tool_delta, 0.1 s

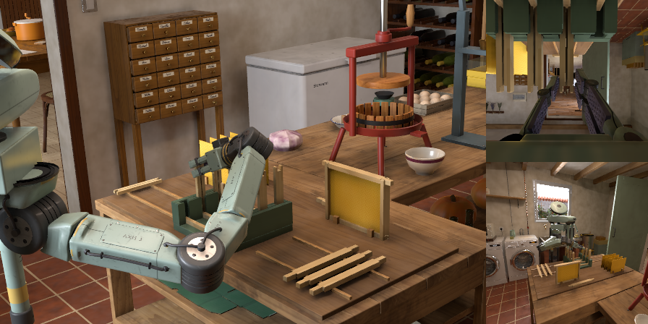R -136 585 1757, -56 42 71, -78 0 -62, 29. Base. Camera 1583, -2 31 95, 100 5 0

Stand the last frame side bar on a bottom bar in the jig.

R477502492500502499500 B500500500
